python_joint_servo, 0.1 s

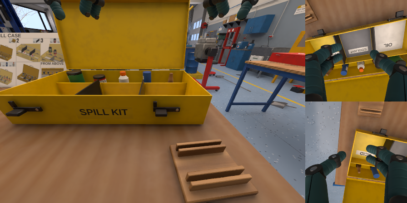R joints 103 58 -66 96 106 -102 -41, 450 -149 1122, 0 0 -100, -26 97 0, 40, tips 0 -29 146, 12 28 146, -12 28 146. L joints 110 60 -77 96 -69 95 136, 450 148 1122, 0 0 -100, 26 97 -1, 55, tips 0 37 145, 12 -36 146, -12 -35 146. Torso joints 484. Base. Head 0 30. Camera 199 -1 1065, 87 0 -50, 0 -100 0
right.servo_j([1.790, 1.004, -1.149, 1.677, 1.853, -1.775, -0.722])
right.gripper.move(0.040)
right.move_thumb(0.000, -0.029, 0.146)
right.move_index(0.012, 0.028, 0.146)
right.move_middle(-0.012, 0.028, 0.146)
left.servo_j([1.915, 1.040, -1.338, 1.674, -1.203, 1.665, 2.374])
left.gripper.move(0.055)
left.move_thumb(0.000, 0.037, 0.145)
left.move_index(0.012, -0.036, 0.146)
left.move_middle(-0.012, -0.035, 0.146)
torso.move(0.484)
base.move(0.000, 0.000, 0.000)
head.move(-0.001, 0.523)

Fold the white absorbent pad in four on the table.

right.servo_j([1.791, 1.004, -1.148, 1.679, 1.853, -1.776, -0.720])
right.move_thumb(0.000, -0.029, 0.145)
left.servo_j([1.915, 1.042, -1.337, 1.677, -1.203, 1.665, 2.374])
left.gripper.move(0.056)
left.move_thumb(0.000, 0.036, 0.145)
left.move_middle(-0.012, -0.036, 0.146)
base.move(-0.001, 0.007, 0.000)
